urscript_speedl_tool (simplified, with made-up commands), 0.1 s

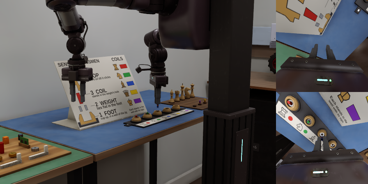R 89 363 1768, 0 100 0, -22 0 98, 7. L -232 303 1519, 0 100 0, 96 0 -29, 28. Base. Camera 429, 0 18 98, 100 0 0

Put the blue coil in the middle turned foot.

right: speedl(in_tool([0.007, -0.003, 0.028, 0.00, 0.00, 0.00]), a=5)
right: rq_move(255)
left: speedl(in_tool([0.000, 0.000, 0.000, 0.00, 0.00, 0.00]), a=5)
left: rq_move(190)
set_base([0.000, 0.000, 0.00])
